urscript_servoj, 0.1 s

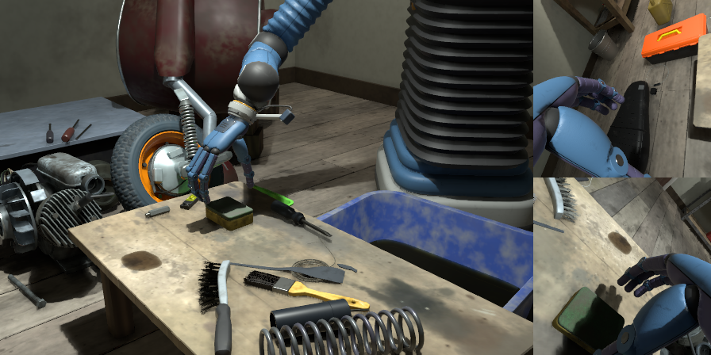R joints 17 39 0 100 10 -72 55, 658 -609 312, 0 1 -100, 71 -71 0, 102, tips 15 -17 142, 23 100 142, 6 100 142, -11 101 137. L joints 66 2 -31 94 7 -100 32, 875 -15 654, 0 0 -100, -100 0 0, 116, tips 15 27 139, 23 -111 142, 6 -111 142, -11 -112 137. Torso joints 106. Camera 1708 -416 770, -92 -10 -38, -10 99 -1
servoj([0.2881, 0.6832, 0.0073, 1.7471, 0.1736, -1.2576, 0.9557]) # right
rq_move(31) # right
set_thumb([0.015, -0.017, 0.142]) # right
set_index([0.023, 0.100, 0.142]) # right
set_middle([0.006, 0.100, 0.142]) # right
set_ring([-0.011, 0.101, 0.137]) # right
servoj([1.1471, 0.0390, -0.5404, 1.6348, 0.1182, -1.7505, 0.5522]) # left
rq_move(0) # left
set_thumb([0.015, 0.027, 0.139]) # left
set_index([0.023, -0.111, 0.142]) # left
set_middle([0.006, -0.111, 0.142]) # left
set_ring([-0.011, -0.112, 0.137]) # left
set_torso([0.106])

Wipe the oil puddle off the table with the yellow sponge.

servoj([0.2880, 0.6831, 0.0070, 1.7477, 0.1725, -1.2579, 0.9561]) # right
